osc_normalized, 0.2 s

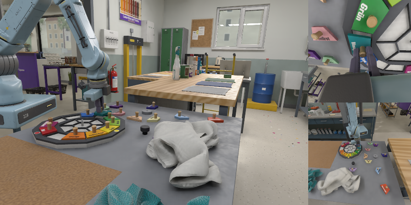R 502 -48 56, 4 11 -99, -22 -97 -12, 14. Base. Camera 734 -825 268, -2 97 -23, 100 3 3

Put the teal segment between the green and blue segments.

[0.001, -0.004, -0.021, 0.000, 0.000, 0.000, 0.72, 0.000, 0.000, 0.000]
